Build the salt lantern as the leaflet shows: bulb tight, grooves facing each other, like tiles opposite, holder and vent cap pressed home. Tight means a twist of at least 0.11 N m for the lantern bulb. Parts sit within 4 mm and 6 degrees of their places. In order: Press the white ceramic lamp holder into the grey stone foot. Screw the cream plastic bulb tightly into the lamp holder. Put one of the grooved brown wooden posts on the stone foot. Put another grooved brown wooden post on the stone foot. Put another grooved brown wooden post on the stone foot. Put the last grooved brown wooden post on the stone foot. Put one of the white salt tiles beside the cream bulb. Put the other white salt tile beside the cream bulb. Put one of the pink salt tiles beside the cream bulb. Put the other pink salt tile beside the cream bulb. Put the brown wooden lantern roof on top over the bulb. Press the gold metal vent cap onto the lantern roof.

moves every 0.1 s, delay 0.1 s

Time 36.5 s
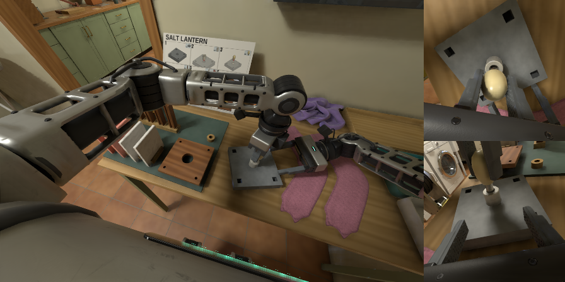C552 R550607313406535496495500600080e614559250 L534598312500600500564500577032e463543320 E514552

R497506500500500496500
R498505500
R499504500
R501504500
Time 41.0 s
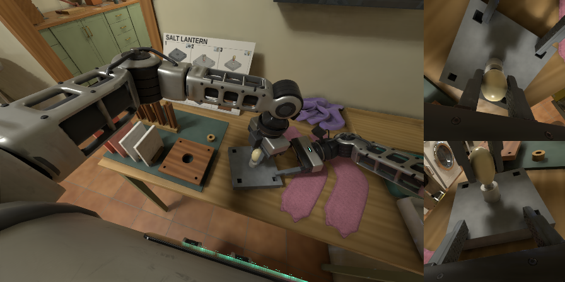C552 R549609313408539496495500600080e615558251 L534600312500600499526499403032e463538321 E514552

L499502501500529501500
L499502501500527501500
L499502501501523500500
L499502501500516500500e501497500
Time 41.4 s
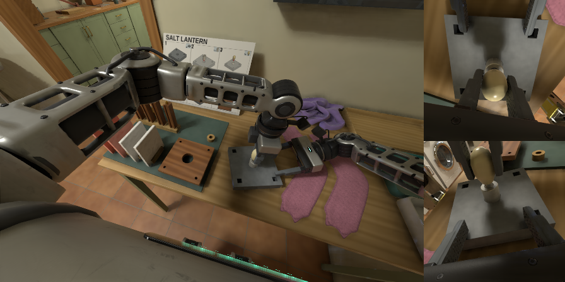C552 R549609313408539496495500600080e615558251 L533600312500600499478499403032e462538321 E514552

L499502501500509501500
L499502501500504501500
hold
hold
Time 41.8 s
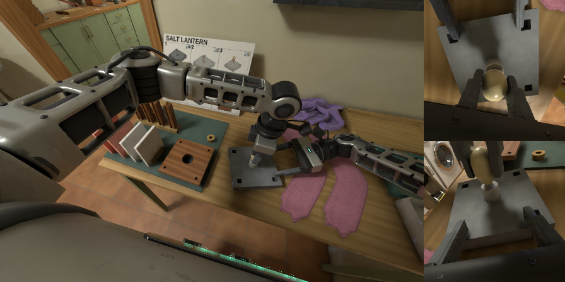C552 R549610313408539496495500600080e614558251 L533601312500600499465499406032e463538321 E514552

L499502501500503500500
L499502501500507500500
L499502502500514501500
L499502502500521501500
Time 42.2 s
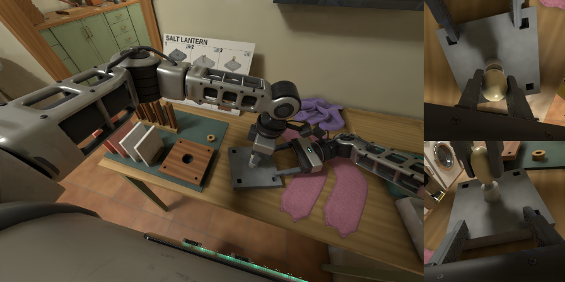C552 R549610313408539496495500600080e614558251 L533601312500600499460499408032e462538321 E514552

L500502502500526500500
L500502501500530500500
L500502501501531500500
L500502501501531500500e502497500
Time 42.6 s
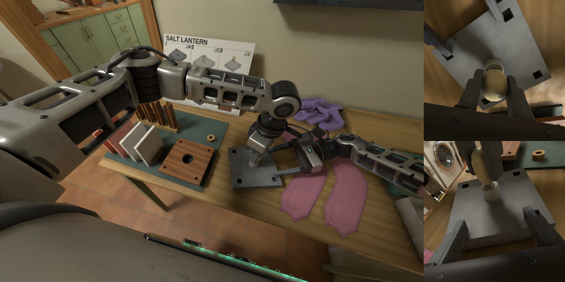C552 R549610313408539496495500600080e614558251 L533601312500600499428499430032e462538321 E514552

L500502502500532500500
L500502502500532501500
L500502502500532501500
L501502502500532500500
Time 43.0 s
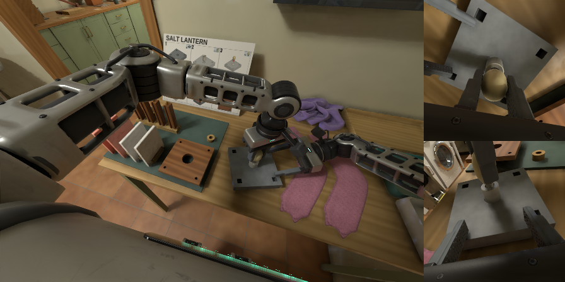C552 R549610313408539496495500600080e614558251 L534601313500600500404500472032e463537321 E514552

L500502502500531500500
L500502501500531500500e502497500
L500502501500532500500
L500502502501532500500
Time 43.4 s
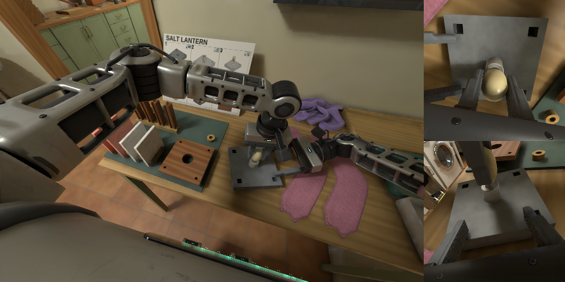C552 R549610313408539496495500600080e614558251 L534601313500600500402500520032e463536321 E514552

L500502502501531500500
L500502501500531501500
L500502501500532501500
L500501501500532500500e502496500
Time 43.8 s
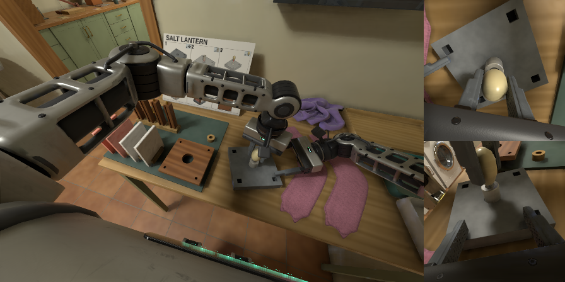C552 R549610313408539496495500600080e614558251 L534601313500600500423500564033e463536321 E514552

L500501501501532500500
L500501500501531500500
L500501501500528501500
L500501501500524501500
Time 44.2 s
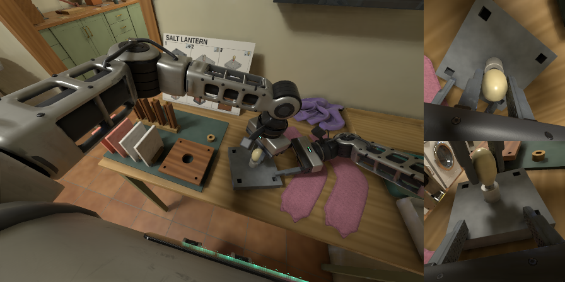C552 R549610313408539496495500600080e614558251 L534601313501600501462500593032e463535321 E514552

L501501500500517500500
L500501500500510500500
L500502500500505500500
hold
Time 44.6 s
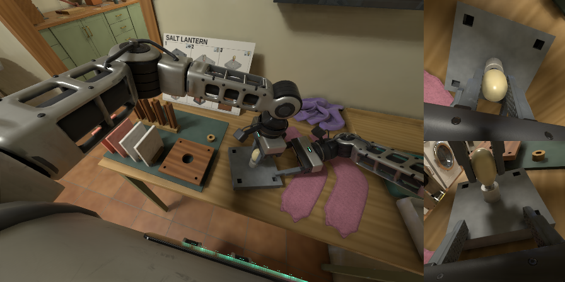C552 R549610313408539496495500600080e615558251 L534601313501600500489500599032e463535321 E514552

hold
L500501500500499500516
L500500500
hold
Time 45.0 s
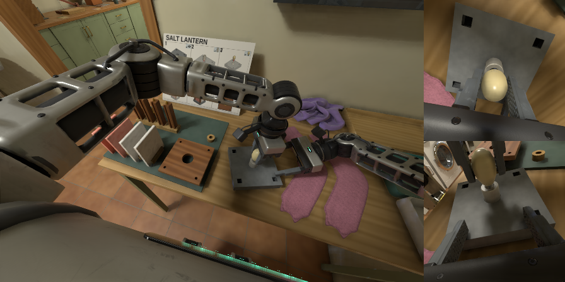C552 R549610313408539496495500600080e614558251 L534601313501600500490500599049e463535321 E514552

L501499500
hold
hold
hold
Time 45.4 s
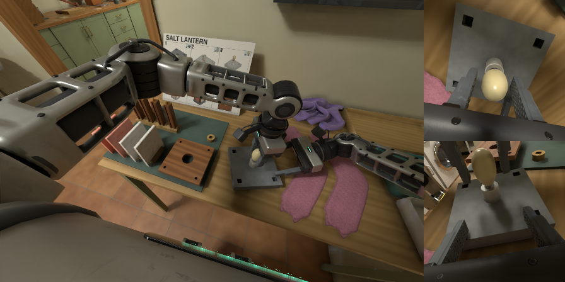C552 R549610313408539496495500600080e615558251 L534601313501600500489500599048e463535321 E514552

hold
L500500500500495500500
L500501500500489500500
L500501500500479500500
L500501500500468500500e501498500
